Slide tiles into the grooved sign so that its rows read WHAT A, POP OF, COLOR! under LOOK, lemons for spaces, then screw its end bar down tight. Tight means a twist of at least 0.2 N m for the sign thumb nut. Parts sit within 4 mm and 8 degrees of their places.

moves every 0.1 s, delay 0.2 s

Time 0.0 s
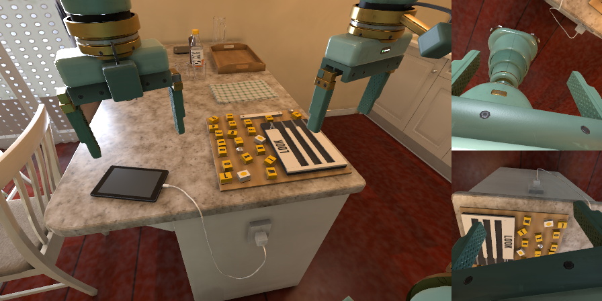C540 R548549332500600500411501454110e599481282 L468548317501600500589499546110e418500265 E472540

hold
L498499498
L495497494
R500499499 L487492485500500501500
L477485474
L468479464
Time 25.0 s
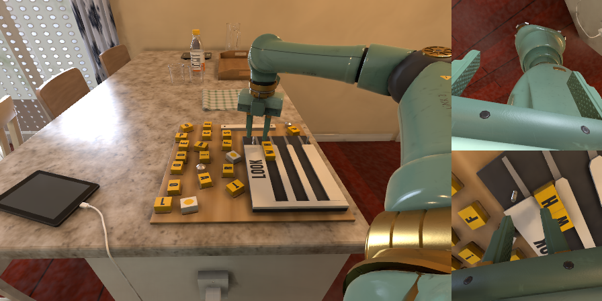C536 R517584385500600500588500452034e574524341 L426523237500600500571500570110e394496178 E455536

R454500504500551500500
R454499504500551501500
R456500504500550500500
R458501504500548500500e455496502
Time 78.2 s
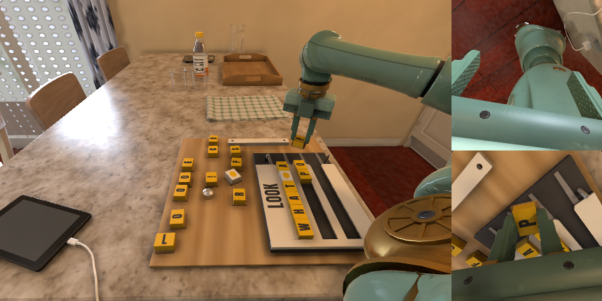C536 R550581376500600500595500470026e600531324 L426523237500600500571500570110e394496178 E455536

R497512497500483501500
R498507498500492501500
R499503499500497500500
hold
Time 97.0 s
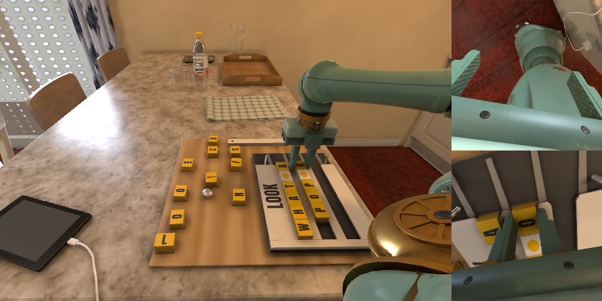C536 R548591361500600500600500500026e605529318 L426523237500600500571500570110e394496178 E455536

R501500499500500500508
hold
hold
R500496500
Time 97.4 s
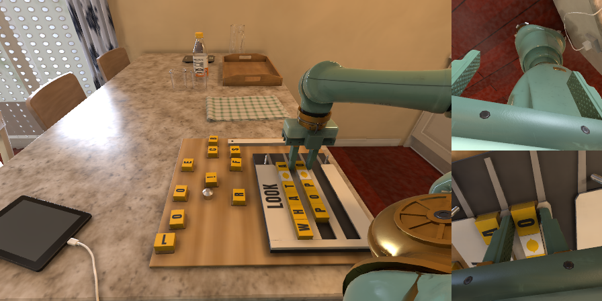C536 R548591361500600500600500500034e605529317 L426523237500600500571500570110e394496178 E455536

R500491500
R496486501
R487482502
R472484505500501500500
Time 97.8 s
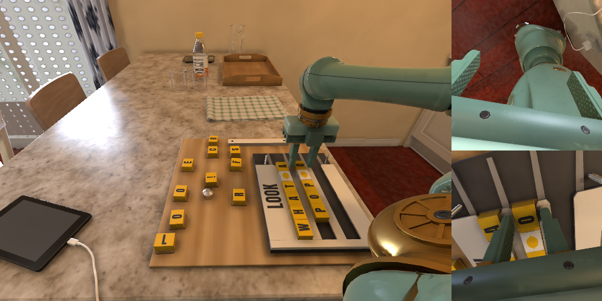C536 R547588362500600500600500500034e605528318 L426523237500600500571500570110e394496178 E455536

R456492508500502500500
R446499509500503500500
R442501510500503500500e450544540
R444503510500503500500
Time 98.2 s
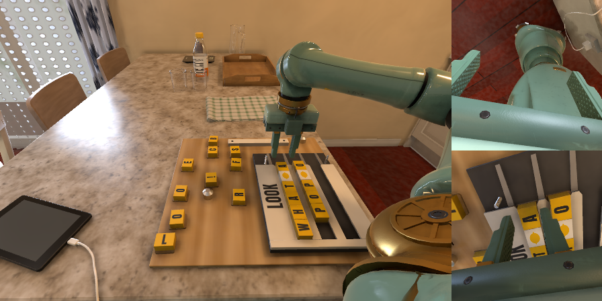C536 R533584364500600500600500498034e598535327 L426523237500600500571500570110e394496178 E455536

R449507508501503500500
R462510505
R481508502
R495505501
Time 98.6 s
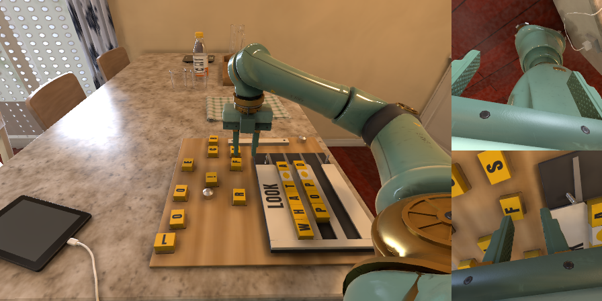C536 R509587368501600500600499493034e573552342 L426523237500600500571500570110e394496178 E455536

hold
hold
hold
R500502500500501500500
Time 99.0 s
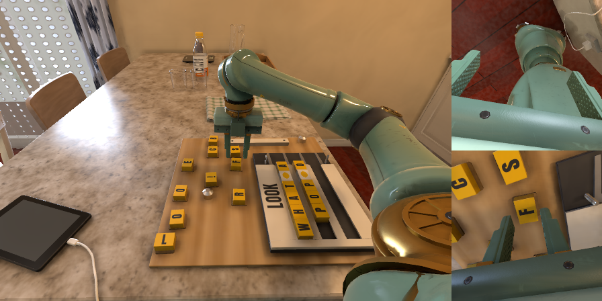C536 R507588368500600500600500494034e571553343 L426523237500600500571500570110e394496178 E455536

R500505501
R500510501
R500514501500501501500
R500512500
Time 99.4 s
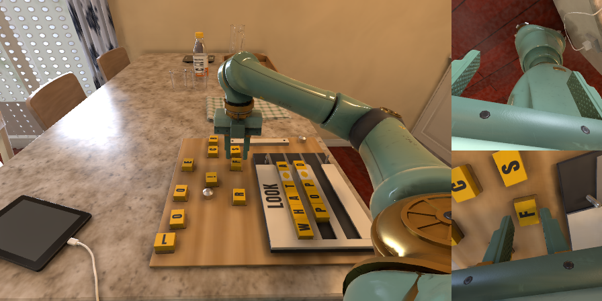C536 R507591369500600500600500493034e572554342 L426523237500600500571500570110e394496178 E455536

R500507500
hold
R500500500500500500466
hold
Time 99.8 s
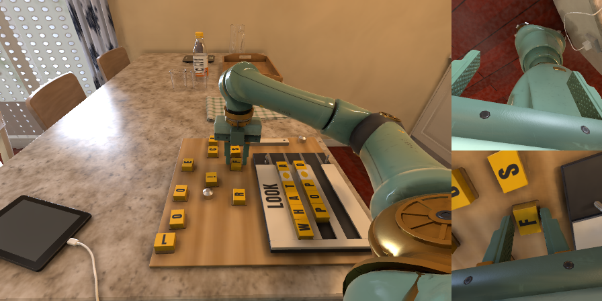C536 R507594369500600500600500492034e572555342 L426523237500600500571500570110e394496178 E455536

hold
hold
R501499499
R501495499
R502488500
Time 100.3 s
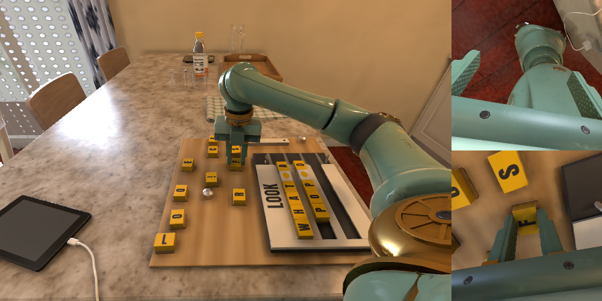C536 R507594369500600500600500492026e572555342 L426523237500600500571500570110e394496178 E455536

R509477501
R519469502500499499500
R536474505500497500500
R551485507499497500500
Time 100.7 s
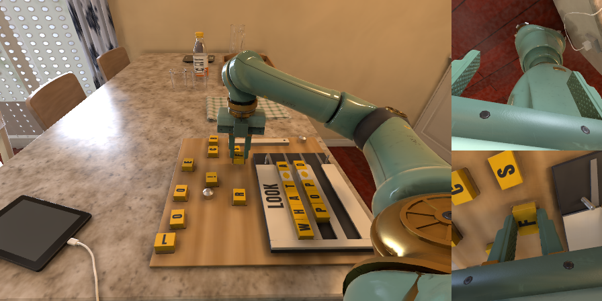C536 R511585370500600501600500492026e575550342 L426523237500600500571500570110e394496178 E455536

R559494508499497500500
R559501508500496500500
R553508507
R544513506500498500500
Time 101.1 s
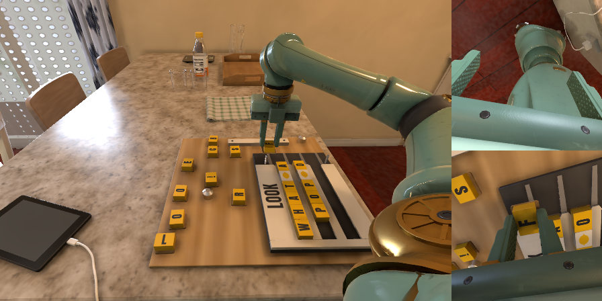C536 R532582373499600500600501497026e588544335 L426523237500600500571500570110e394496178 E455536

R527512504500498500500
R511507502
R503503500
hold
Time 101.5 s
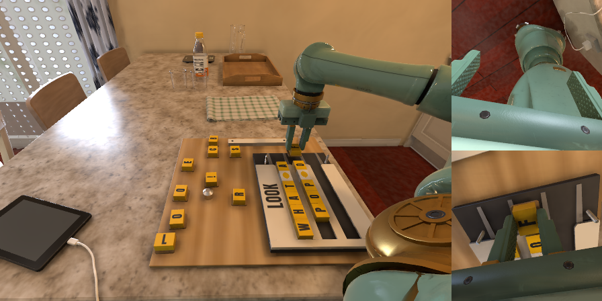C536 R548586375499600500600501500026e600533325 L426523237500600500571500570110e394496178 E455536

hold
hold
R500501501499500499500
R500503503497500499500
R499507504496500500500
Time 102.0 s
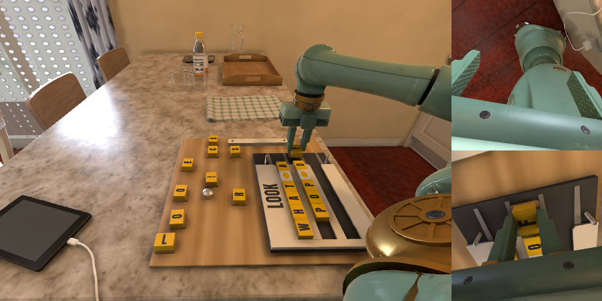C536 R548587375500600500600500500026e600533325 L426523237500600500571500570110e394496178 E455536

R500509504495500500500
R500507502
R500504500
R500502497502500500500
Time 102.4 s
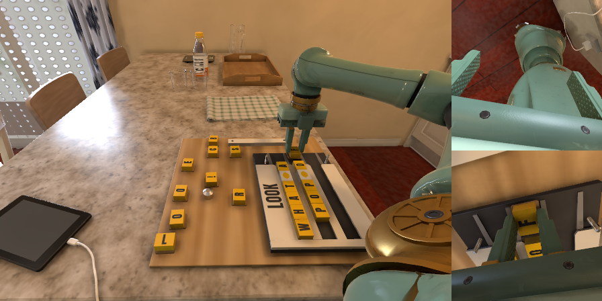C536 R548590376500600493600500500026e597536327 L426523237500600500571500570110e394496178 E455536

R500503494504500500500
R500503488504500500500
R501504482503500500500
R501503478
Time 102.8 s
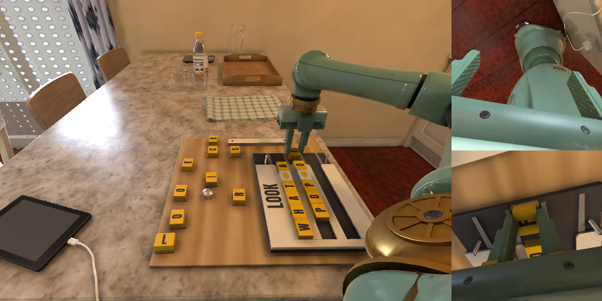C536 R548591376500600497600500500026e599534326 L426523237500600500571500570110e394496178 E455536

R501503475
R501502476
R500501478
R500501484
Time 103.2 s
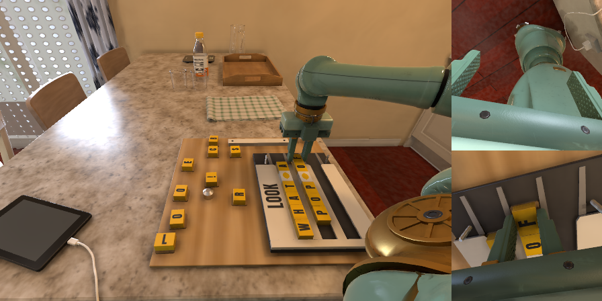C536 R548591366500600501600500500026e604527319 L426523237500600500571500570110e394496178 E455536

R500500490500500500500
R500500495
hold
hold
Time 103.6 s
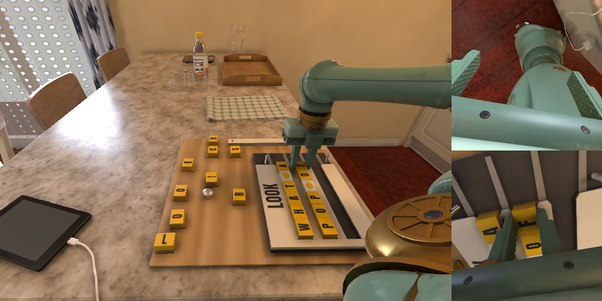C536 R548591360500600501600500500026e605525317 L426523237500600500571500570110e394496178 E455536

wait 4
R500499500500500500515
R500499500500500500508
hold
hold
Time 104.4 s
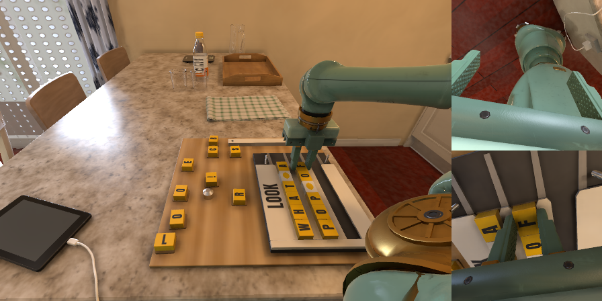C536 R548591360500600500600500500030e605525317 L426523237500600500571500570110e394496178 E455536

R500498500
R501493499
R499487500
R493483502
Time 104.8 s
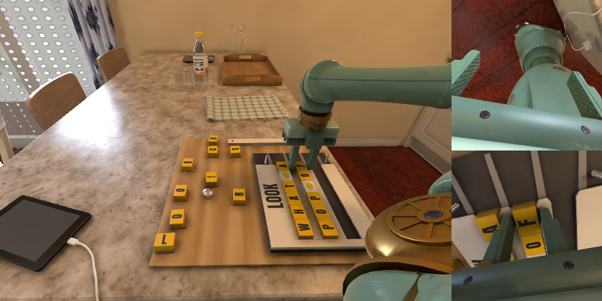C536 R548591360500600500600500500034e605525317 L426523237500600500571500570110e394496178 E455536

R482484507
R464491515500499500500
R449497520
R442500523e444568548
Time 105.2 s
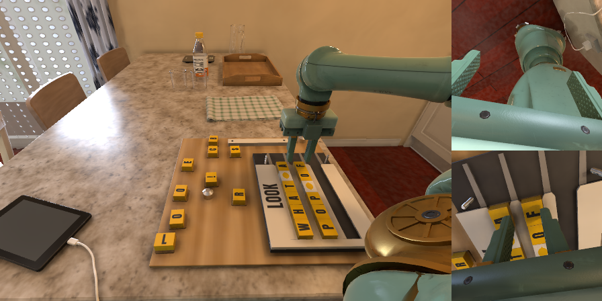C536 R544584362500600501600500500034e603526320 L426523237500600500571500570110e394496178 E455536

R439501525500500500500e434555541
R436500525e431530533
R437502523501499500500e436509524
R439506522e439505517
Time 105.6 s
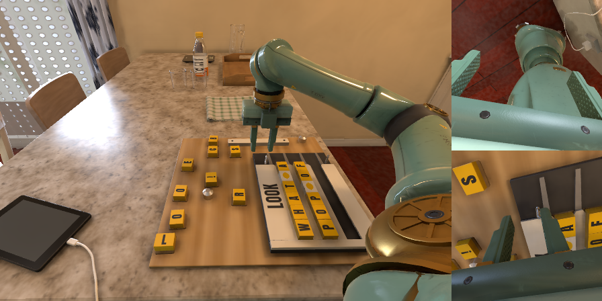C536 R517584373500600499600500501034e573552342 L426523237500600500571500570110e394496178 E455536

R450509519
R467508513
R484505506
R494501502
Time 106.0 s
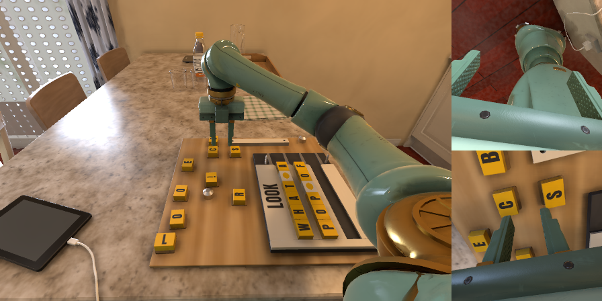C536 R493587382501600498600499502034e551555347 L426523237500600500571500570110e394496178 E455536

hold
hold
hold
R500502501
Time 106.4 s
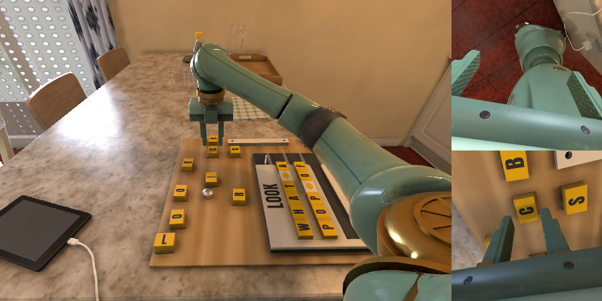C536 R491588383500600499600500502034e549555347 L426523237500600500571500570110e394496178 E455536

R500505501
R500511501501501500500
R500515501
R500512501
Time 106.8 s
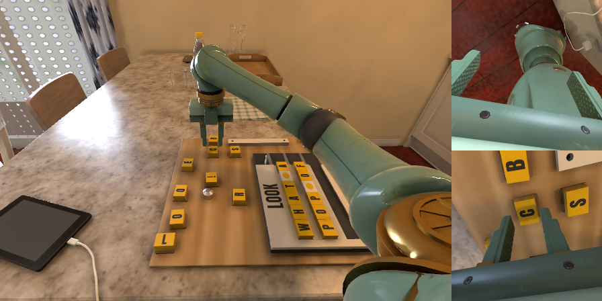C536 R490589383500600500600500502034e549556347 L426523237500600500571500570110e394496178 E455536

R500507500
hold
R501500499500500500466
hold
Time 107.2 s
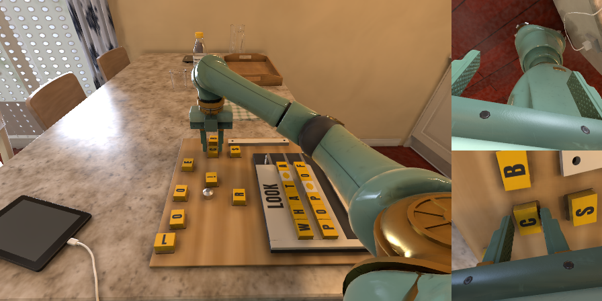C536 R490595384500600501600500501034e549560346 L426523237500600500571500570110e394496178 E455536

R500500500
R500500500
R501499499
R505495499
R512488498
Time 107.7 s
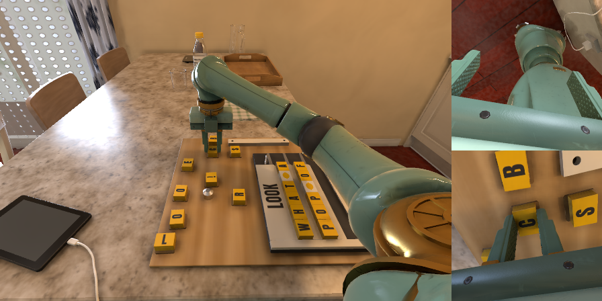C536 R490595384500600501600500501026e549559346 L426523237500600500571500570110e394496178 E455536

R528476496
R544468494
R557473493
R563483492
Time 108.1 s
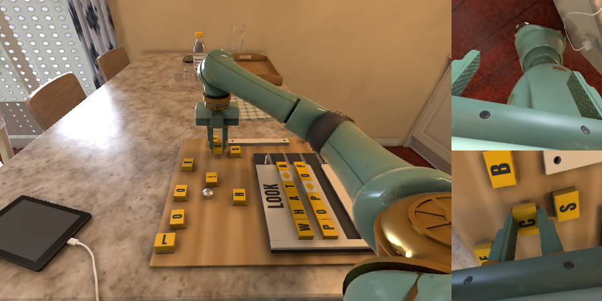C536 R497589383500600501600500501026e556556346 L426523237500600500571500570110e394496178 E455536

R564492492
R565498492
R565501491
R564503491499500500500
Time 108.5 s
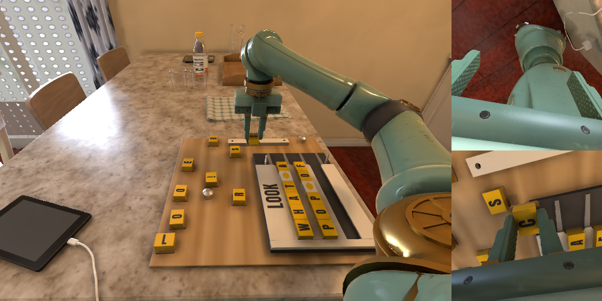C536 R526581379500600501600500501026e585545336 L426523237500600500571500570110e394496178 E455536

R558508493
R550513494
R533512496
R518507498
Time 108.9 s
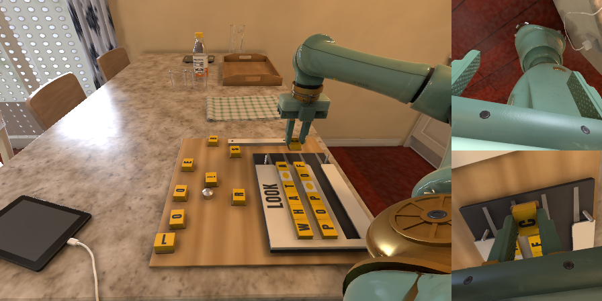C536 R552584376500600500600500501026e602530321 L426523237500600500571500570110e394496178 E455536

R507503499
hold
hold
R500499500
